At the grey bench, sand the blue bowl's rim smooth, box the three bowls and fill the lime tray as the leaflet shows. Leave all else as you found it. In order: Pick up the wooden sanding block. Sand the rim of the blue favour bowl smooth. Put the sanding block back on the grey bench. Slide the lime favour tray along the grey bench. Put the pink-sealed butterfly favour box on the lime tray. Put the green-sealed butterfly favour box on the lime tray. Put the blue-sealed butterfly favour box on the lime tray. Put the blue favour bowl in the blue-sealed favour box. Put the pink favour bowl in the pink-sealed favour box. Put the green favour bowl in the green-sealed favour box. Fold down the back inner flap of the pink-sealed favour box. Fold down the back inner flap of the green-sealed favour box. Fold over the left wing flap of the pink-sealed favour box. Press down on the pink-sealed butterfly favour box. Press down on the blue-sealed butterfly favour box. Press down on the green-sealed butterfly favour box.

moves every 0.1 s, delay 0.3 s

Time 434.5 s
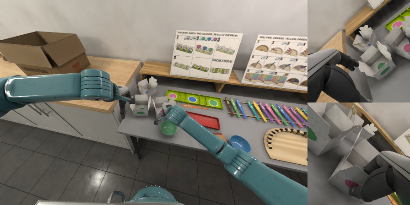C547 R519631345499599516493484598000t515537625i521551626m505553626e578601267 L469590327500600500497500400096t515512623i521394624m504394625e395543290 E502547

R506468515501505499500t502517494i498489496
R512474529502509498500
R517484542502512497500t502515495e489482524
R519492548502513497500i500488495e487480524
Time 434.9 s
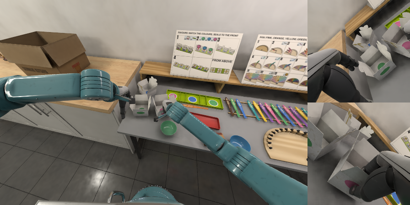C547 R519624346500599516494484599000t515539624i522550625m504552625e577599270 L469590327500600500497500400096t515512623i521394624m504394625e395543290 E502547

R520498549503513497500
R520502549504513497500
R518508544503513497500
R515514536503511497500
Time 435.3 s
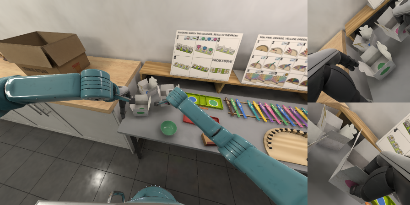C547 R526617361506598518509482598000t515539624i520550625m504552625e572592279 L469590327500600500497500400096t515512623i521394624m504394625e395543290 E502547

R511517527503509498500
R507514518503506499500
R504509511502503499500
hold
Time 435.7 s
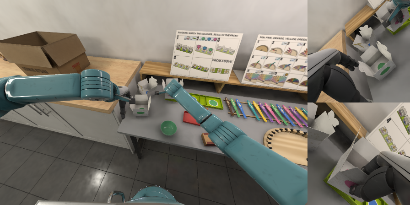C547 R534620380513597519526478594000t515539624i523549625m504553625e563585287 L469590327500600500497500400096t515512623i521394624m504394625e395543290 E502547

hold
hold
hold
R501502501500505500500
